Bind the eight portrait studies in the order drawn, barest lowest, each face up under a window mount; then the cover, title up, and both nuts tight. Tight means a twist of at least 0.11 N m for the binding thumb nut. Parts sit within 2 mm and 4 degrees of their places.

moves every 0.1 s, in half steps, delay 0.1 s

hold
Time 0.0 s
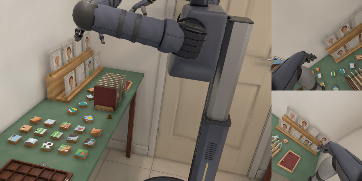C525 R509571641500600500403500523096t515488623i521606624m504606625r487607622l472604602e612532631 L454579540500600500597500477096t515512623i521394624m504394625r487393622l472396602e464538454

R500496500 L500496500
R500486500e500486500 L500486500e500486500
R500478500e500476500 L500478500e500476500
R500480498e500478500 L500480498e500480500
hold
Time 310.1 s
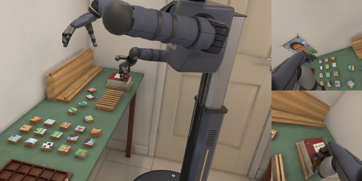C525 R493657618500600500454500589004t516532624i518557625m506544574r490540566l479540559e585611611 L448576507500600500599500515096t515512623i521394624m504394625r487393622l472396602e490534431

Rt500494501i498507501
Rt499492501i498509501
Rt497495500i500505500
Rt492498500i507502500
Rt487503500i512498500
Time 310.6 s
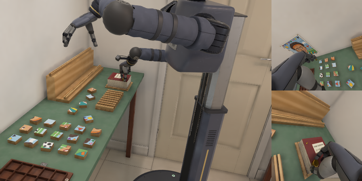C525 R494657619500600500454500589014t515526625i516564625m506544574r490540566l479540559e585611612 L449575507500600500599500515096t515512623i521394624m504394625r487393622l472396602e490534431

Rt486507500i513494500
Rt492508500i508493500
Rt499508499i501493499
Rt505509499i496492498
Rt507510499i494491498
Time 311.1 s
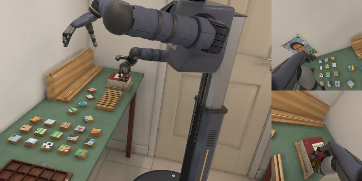C525 R494657619500600500454500589004t501532625i529556625m506544574r490540566l479540558e585611611 L449576507500600500599500515096t515512623i521394624m504394625r487393622l472396602e490534431

Rt507507500i496495499
Rt508506500i497497499
Rt508506499i496498498
Rt509506498i496498498
Rt509506498i495498498
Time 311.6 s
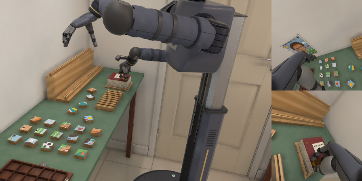C525 R493657618500600500454500589003t506532625i524555625m506544574r490540566l479540558e585611611 L449576507500600500599500515096t515512623i521394624m504394625r487393622l472396602e490534431

Rt509506498i495498499
Rt509507498i495497499
Rt509507498i496497499
hold
Rt501502499i499499499
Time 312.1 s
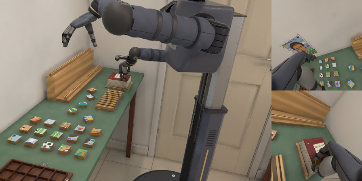C525 R492657618500600500454500589002t517533624i517555624m506544574r490540566l479540558e585611611 L448576507500600500599500515096t515512623i521394624m504394625r487393622l472396602e490534431

Rt499496500i498506501
Rt499492500i498510501
hold
hold
Rt499498500i500502500
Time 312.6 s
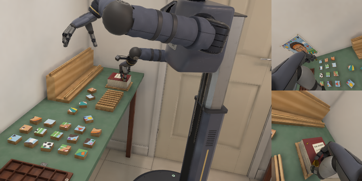C525 R494657619500600500454500589013t517526624i515564625m506544574r490540566l479540558e585611612 L449576507500600500599500515096t515512623i521394624m504394625r487393622l472396602e490534431

hold
Rt500501500i499500500
Rt500501500i500501500
Rt499501500i500502500m500499500l500499501
hold
Rt499496500i500506500
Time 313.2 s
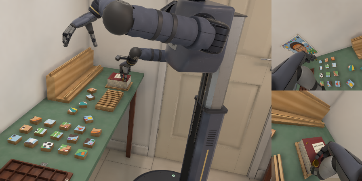C525 R494657619500600500454500589014t515526624i515566625m506544574r490540566l479539559e585611611 L449576507500600500599500515096t515512623i521394624m504394625r487393622l472396602e490534431

R502498498
R504498498
hold
hold
hold
Rt500502500i499499500
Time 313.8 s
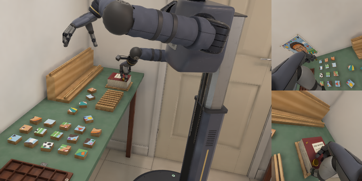C525 R494657619500600500454500589019t515523624i515571625m506543574r490540566l479539559e586610611 L448576507500600500599500515096t515512623i521394624m504394625r487393622l472396602e490534431

Rt500504500i499497500
Ri500497500
Rt500504500i500496500
Rt500503500i500496500
Rt500503500i500496500
Rt500503500i500496500
Rt500503500i500496500
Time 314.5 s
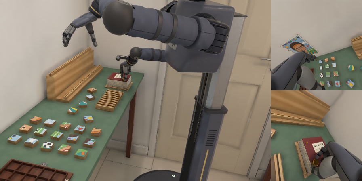C525 R494657619500600500454500589011t515529624i515565625m506543574r490540566l479539559e586610611 L448576507500600500599500515096t515512623i521394624m504394625r487393622l472396602e490534431

Rt500501500i500496500
Ri500499500
Rt500505499i501496499m500500499r500500499l500500499
Rt500508498i501493498m500500497r500500497l501500497
Rt501508498
Rt501508498i501492498m500500497r500500497l501501497
Rt501508498m500500497r500500497l501500498
Ri501492498m500500497l500500498
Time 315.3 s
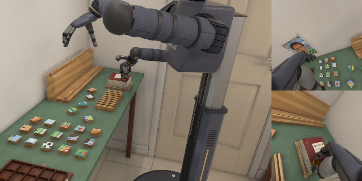C525 R494657619500600500454500589008t515530624i515563625m507543570r490540562l479540556e586610611 L448576507500600500599500515096t515512623i521394624m504394625r487393622l472396602e490534431

Rt501509498m500500497r500500497l500500498
Ri501492498m500500497l500500498
Rm500500497r500501497l500501498
Ri502491497m500500497l500501498
Rr500501498
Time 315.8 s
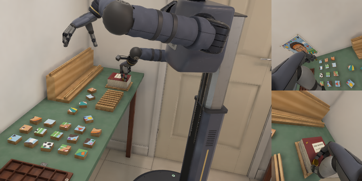C525 R494657619500600500454500589008t515530624i516562625m507544565r490541558l479540552e586610611 L448576507500600500599500515096t515512623i521394624m504394625r487393622l472396602e490534431

Rt501510497m500501498r500501499l500501499
hold
Ri501491497r499501499l500501499
Ri501490497r499501499
Rt501510497r500501499
Rt501512497i501488497r500500501
Rt500502499i500498499m500500502l500500501
Rt500495500i501505500r500499502l500499502
Rt497496500i503504500m500500503r500499502l500499502
Rt492499500i508502500m500500503r500499503l501499502
Rt487503500i512497500l501500502
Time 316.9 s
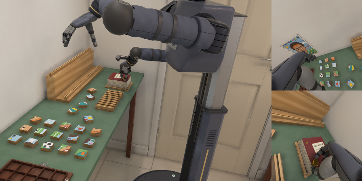C525 R494657619500600500454500589014t512527624i519566625m507544566r490541559l478541553e586610611 L448576507500600500599500515096t515512623i521394624m504394625r487393622l472396602e490534431

Rt487507500i512494500m500500502r500500502
Rt493508500i506493500l500500501
Rt502510500i499491499m500500501r500500501l500500501
Rt509512499i494488497m500500501
Rt511512498i494488496r500500501
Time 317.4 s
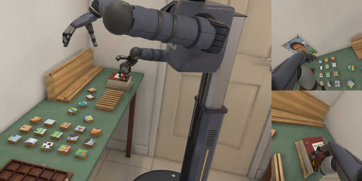C525 R494657618500600500454500589000t502536624i528556625m507544568r490541561l478541555e586610611 L449576507500600500599500515096t515512623i521394624m504394625r487393622l472396602e490534431

Rt511508499i495493498m500500501
Ri495493497
Rt512507498l501500501
Rt513508497i495493496
Rt514509497i494493496
Rt514510496
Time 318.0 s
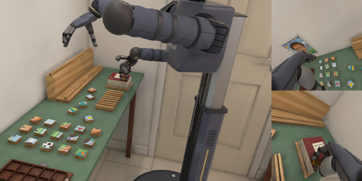C525 R494657618500600500454500589003t509533624i523557624m507544569r490541562l479541556e586610611 L448576507500600500599500515096t515512623i521394624m504394625r487393622l472396602e490534431

Rt510511496i495492497r500500501
Rt510512496m500500501
hold
Rt498493501i497508502
Rt496487502i497513502
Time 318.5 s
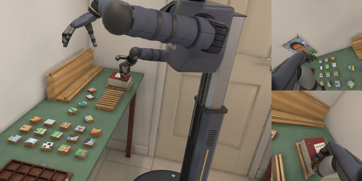C525 R493657618499600500454499589000t521538622i517554623m507544570r490541563l479541556e585610611 L448576507500600500599500515096t515512623i521394624m504394625r487393622l472396602e490534431

Rt495487502i499513502
Rt491494501i505505500
Rt487501500i511498500
Rt485506500i513494500
Rt490508500i510493500
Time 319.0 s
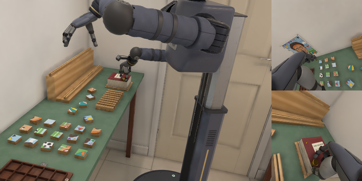C525 R494657619500600500454500589011t505528624i526564625m507544570r490541563l479541556e586610611 L449576507500600500599500515096t515512623i521394624m504394625r487393622l472396602e490534431

Rt498509500i503492499
Rt506511499i496489498
Rt510513498i493488496
Rt511508499i495492497
hold
